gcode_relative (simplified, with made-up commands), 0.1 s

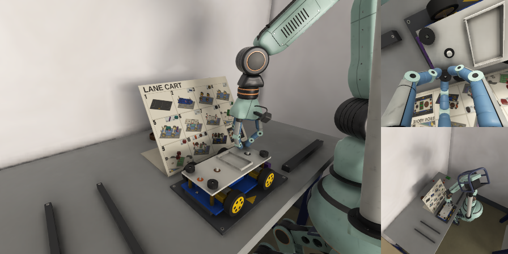R 216 209 91, 0 0 -100, 78 63 0, 17, tips 0 -14 145, 16 6 146, -15 9 146. Base. Camera -94 687 360, 71 -60 -37, -64 -77 0

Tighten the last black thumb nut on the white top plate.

G91 G1 X0.0 Y0.0 Z0.0 A0.0 B0.0 C-8.4 S22.4
